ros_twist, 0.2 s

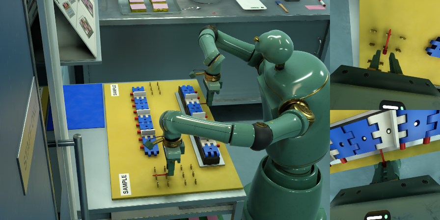R 447 -17 61, 1 1 -100, 10 -99 -1, 10. L 644 415 51, 0 1 -100, 11 -99 -1, 25. Base. Camera 754 1571 1083, -6 -83 -56, -100 5 4

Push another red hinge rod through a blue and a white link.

right_twist: {linear: {x: 0.024, y: 0.006, z: 0.000}, angular: {x: 0.00, y: 0.00, z: 0.00}}
right_gripper: {position: 0.000}
left_twist: {linear: {x: 0.000, y: 0.000, z: 0.000}, angular: {x: 0.00, y: 0.00, z: 0.00}}
left_gripper: {position: 0.025}
cmd_vel: {linear: {x: 0.000, y: 0.000}, angular: {z: 0.00}}
